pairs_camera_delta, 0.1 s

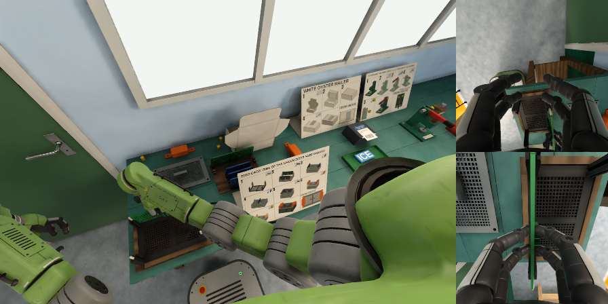R -277 226 755, 1 59 81, 36 75 -56, 0, tips 19 -6 146, 18 9 146, -18 8 146, -18 -7 146. L -553 285 588, 0 60 80, -16 -79 59, 34, tips 19 25 147, 18 -25 147, -18 -25 147, -18 25 147. Base. Head -20 53. Camera 1675, 0 -60 -80

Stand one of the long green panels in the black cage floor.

R: position x=+0 y=+18 z=+22 rotation rx=+0.1 ry=-0.2 rz=+0.2 grip=+1 thumb thumb_x=+0 thumb_y=+23 thumb_z=-13 index index_x=+0 index_y=-35 index_z=-23 middle middle_x=+0 middle_y=-33 middle_z=-22 ring ring_x=+0 ring_y=+32 ring_z=-21 | L: position x=+0 y=+0 z=+0 grip=+1 thumb thumb_x=+0 thumb_y=+1 thumb_z=+0 index index_x=+0 index_y=+0 index_z=+0 middle middle_x=+0 middle_y=-1 middle_z=-1 ring ring_x=+0 ring_y=+1 ring_z=+0 | base forward=+0 left=+0 turn_left=+0.0
